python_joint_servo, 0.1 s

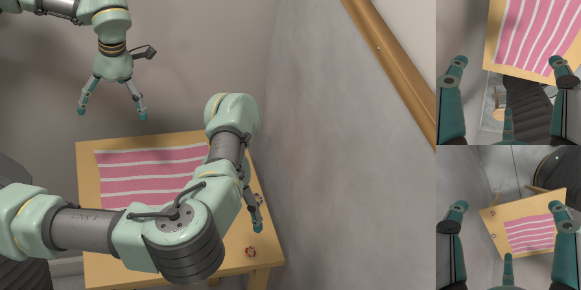R joints -12 112 15 110 -101 102 83, 368 -466 268, 0 0 -100, 0 100 0, 142, tips 0 -82 147, 71 41 147, -71 41 147. L joints 104 -1 -98 72 -107 104 -52, 517 -76 228, 0 0 -100, 0 -100 0, 142, tips 0 82 147, 71 -41 147, -71 -41 147. Torso joints 305. Camera -313 -823 1204, 62 34 -71, 54 -84 7
right.servo_j([-0.217, 1.954, 0.265, 1.924, -1.761, 1.772, 1.450])
right.gripper.move(0.142)
right.move_thumb(0.000, -0.082, 0.147)
right.move_index(0.071, 0.041, 0.147)
right.move_middle(-0.071, 0.041, 0.147)
left.servo_j([1.819, -0.019, -1.717, 1.248, -1.863, 1.823, -0.904])
left.gripper.move(0.142)
left.move_thumb(0.000, 0.082, 0.147)
left.move_index(0.071, -0.041, 0.147)
left.move_middle(-0.071, -0.041, 0.147)
torso.move(0.305)

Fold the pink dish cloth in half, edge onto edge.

right.servo_j([-0.217, 1.954, 0.265, 1.921, -1.759, 1.773, 1.446])
right.move_thumb(0.000, -0.081, 0.147)
right.move_index(0.070, 0.041, 0.147)
right.move_middle(-0.070, 0.041, 0.147)
left.servo_j([1.819, -0.018, -1.718, 1.249, -1.862, 1.824, -0.904])
left.move_thumb(0.000, 0.081, 0.147)
left.move_index(0.070, -0.040, 0.147)
left.move_middle(-0.070, -0.040, 0.147)
